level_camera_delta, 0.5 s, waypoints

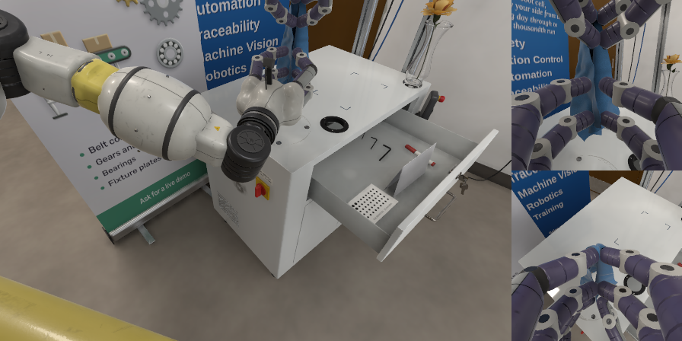R 100 184 731, 11 71 70, 99 0 -15, 0, tips 29 -7 235, 29 17 235, -29 11 236, -29 -8 236. L 91 309 698, 33 -11 94, 94 0 -34, 9, tips 30 15 235, 29 -20 234, -29 -16 235, -29 16 235. Camera 1405, 0 71 70, 100 0 0

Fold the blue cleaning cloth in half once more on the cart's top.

R500499500501499500501t500516492i500477490m500477489r500524488 L500500500500500500491t500491500i500508500m500510500r500491500
